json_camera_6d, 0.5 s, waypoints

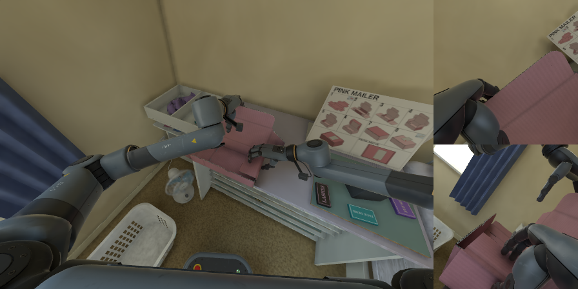R 176 82 628, -31 52 80, -85 -53 2, 47, tips 17 15 124, 26 78 124, 6 79 124, -15 79 121. L 71 -110 577, 20 33 92, -42 88 -22, 96, tips 17 12 122, 28 -98 125, 6 -108 124, -18 -107 121. Base. Head 3 48. Camera 1363, 0 -67 -74
{"right": {"position": [0.176, 0.082, 0.628], "rotation": [-0.432, 0.669, -0.605, -0.848, -0.530, 0.021], "gripper": 0.047, "thumb": [0.017, 0.015, 0.124], "index": [0.026, 0.078, 0.124], "middle": [0.006, 0.079, 0.124], "ring": [-0.015, 0.079, 0.121]}, "left": {"position": [0.071, -0.110, 0.577], "rotation": [0.889, 0.340, -0.308, -0.415, 0.882, -0.224], "gripper": 0.096, "thumb": [0.017, 0.012, 0.122], "index": [0.028, -0.098, 0.125], "middle": [0.006, -0.108, 0.124], "ring": [-0.018, -0.107, 0.121]}, "base": [0.000, 0.000, 0.000], "head": [0.052, 0.839]}

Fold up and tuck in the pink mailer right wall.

{"right": {"position": [0.176, 0.082, 0.629], "rotation": [-0.432, 0.668, -0.606, -0.848, -0.529, 0.022], "gripper": 0.045, "thumb": [0.016, 0.018, 0.124], "index": [0.026, 0.078, 0.125], "middle": [0.006, 0.079, 0.125], "ring": [-0.016, 0.078, 0.121]}, "left": {"position": [0.071, -0.110, 0.578], "rotation": [0.888, 0.341, -0.308, -0.416, 0.881, -0.225], "gripper": 0.096, "thumb": [0.017, 0.013, 0.122], "index": [0.028, -0.094, 0.127], "middle": [0.006, -0.108, 0.124], "ring": [-0.018, -0.107, 0.121]}, "base": [0.000, 0.000, 0.000], "head": [0.055, 0.838]}
